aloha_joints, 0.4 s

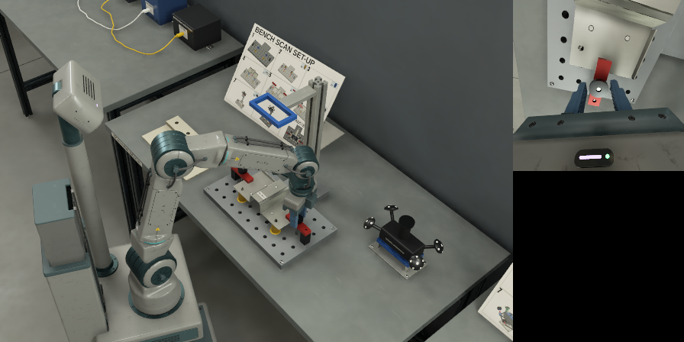R joints -19 9 -21 104 3 68 -134, 489 -1 92, 0 0 -100, 76 65 0, 38. Torso joints 271. Base. Camera 4 -1141 1504, 21 68 -70, 96 -28 2
[-0.328, 0.152, -0.370, 1.812, 0.059, 1.191, -2.338, 0.35, 0.271, 0.000, 0.000, 0.000]

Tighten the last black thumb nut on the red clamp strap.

[-0.329, 0.152, -0.370, 1.812, 0.059, 1.191, -2.338, 0.00, 0.271, 0.000, 0.000, 0.000]
